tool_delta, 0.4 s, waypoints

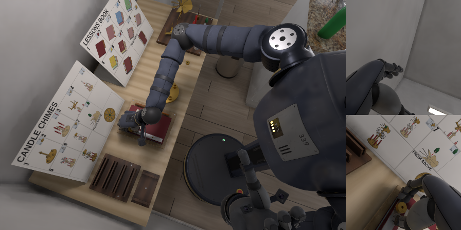R -148 846 259, 0 100 1, -99 0 15, 30, tips 16 25 125, 24 70 126, 6 70 126, -10 40 65, -21 39 59. L 144 278 12, -30 -70 65, -11 70 70, 96, tips 15 12 123, 21 -106 124, 4 -106 125, -13 -107 122, -28 -104 102. Camera 898, 5 93 37, 100 -6 0

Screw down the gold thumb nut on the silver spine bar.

R498502500499501442502t499498500i500500500m500500500r500500501l500500501 L500500500
